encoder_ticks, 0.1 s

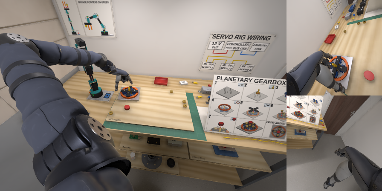R joints 38 123 -29 123 108 -51 18, 388 -434 268, 0 0 -100, 100 0 0, 96, tips 15 -12 123, 21 106 124, 4 106 125, -13 107 122, -28 104 102. L joints 28 114 -57 90 142 -34 -39, 384 627 113, 0 -9 -100, -100 -3 1, 72, tips 15 12 123, 15 -106 124, 6 -44 74, -10 -40 66, -21 -39 59. Torso joints 585. Base. Head 52 40. Camera 103 67 546, 47 60 -64, 79 -62 0
2476,3450,1719,3452,3277,1469,2253,96,15,-12,123,21,106,124,4,106,125,-13,107,122,-28,104,102,2362,3343,1395,3076,3669,1664,1608,72,15,12,123,15,-106,124,6,-44,74,-10,-40,66,-21,-39,59,585,0,0,2048,2638,2502

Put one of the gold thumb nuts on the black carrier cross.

2476,3450,1718,3452,3277,1470,2252,96,15,-12,123,21,106,124,4,106,125,-13,107,122,-28,104,102,2367,3355,1382,3093,3673,1677,1613,71,16,10,123,15,-105,124,6,-44,74,-10,-40,66,-21,-39,59,585,0,0,2048,2638,2502
